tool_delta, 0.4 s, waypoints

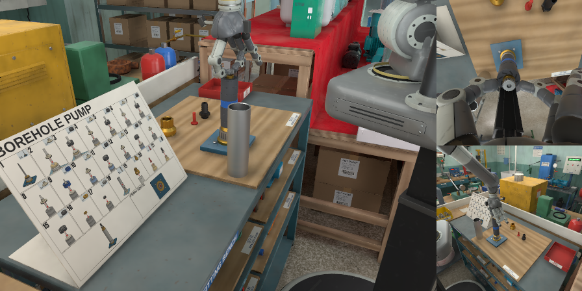R 33 293 1014, 2 100 2, 58 -3 81, 38, tips 0 -32 158, 30 122 160, 0 29 160, -30 121 161. Base. Camera 546, 0 47 88, 100 0 0

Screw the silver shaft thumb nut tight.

R502500500500503406501t500500500i500504497m500500500r500505496 B500500500
